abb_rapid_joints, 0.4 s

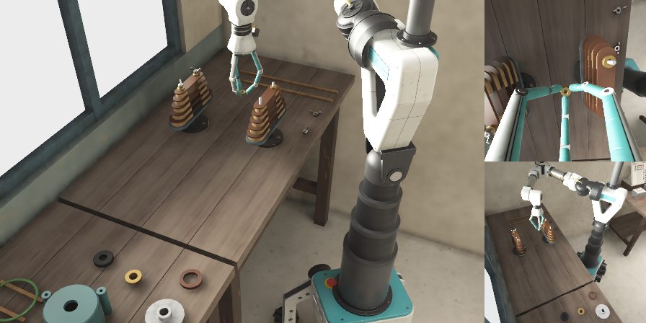R joints 57 102 -61 122 -87 82 94, 316 -432 167, 1 0 -100, -31 95 -1, 18, tips 0 -14 199, 14 8 199, -14 8 199. Torso joints 371. Base. Camera 546 1007 1051, -12 -77 -63, -98 17 -3
MoveAbsJ [57.2,101.8,-60.6,121.7,-87.4,82.3,93.5], vmax, fine, tool0;
g_MoveTo 18.4;
Set_thumb [0.0,-14.3,199.3];
Set_index [14.3,8.0,199.2];
Set_middle [-14.0,8.0,199.2];
Set_torso [370.5];
Set_base [0.0,0.0,0.0];

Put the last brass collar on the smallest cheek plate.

MoveAbsJ [59.6,102.2,-54.2,132.1,-82.7,88.8,103.9], vmax, fine, tool0;
g_MoveTo 3.9;
Set_thumb [0.0,-11.3,198.6];
Set_index [8.3,6.0,198.2];
Set_middle [-9.3,5.1,197.8];
Set_base [-0.1,0.0,0.0];
